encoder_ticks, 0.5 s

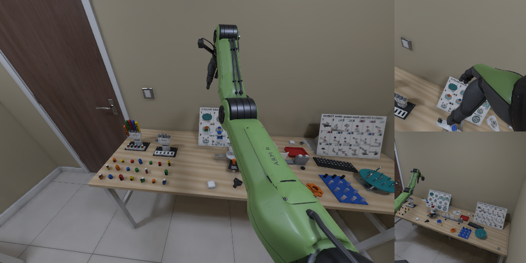R joints 94 20 42 -95 16, 715 -375 523, 14 16 -98, 84 -54 3, 91, tips 15 -6 124, 24 98 126, 6 100 125, -10 41 66. Torso joints 729. Base. Head -25 35. Camera 131 -38 702, 74 -35 -58, -42 -91 0
3120,2271,2525,961,2233,91,15,-6,124,24,98,126,6,100,125,-10,41,66,729,0,0,2048,1763,2447

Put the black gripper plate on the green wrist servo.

2978,2306,2635,945,2326,70,15,6,125,24,88,126,6,88,125,-10,41,65,729,0,0,2048,1763,2447
